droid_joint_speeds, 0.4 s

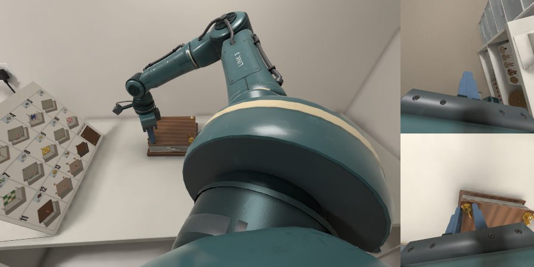R joints -56 118 29 90 108 -61 -34, 449 -448 82, 0 0 -100, 75 -66 0, 24. L joints 95 67 -88 128 -103 83 62, 428 251 203, 37 -1 -93, -1 -100 0, 0. Torso joints 364. Base. Head -64 40. Camera 66 -77 522, 33 -69 -64, -90 -43 0

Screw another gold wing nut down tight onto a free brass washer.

[0.00, 0.00, 0.00, 0.00, 0.00, 0.00, 0.00, 0.93, 0.00, 0.00, 0.00, 0.00, 0.00, 0.00, 0.00, 1.00, 0.000, 0.000, 0.000, 0.000, 0.00, 0.00]
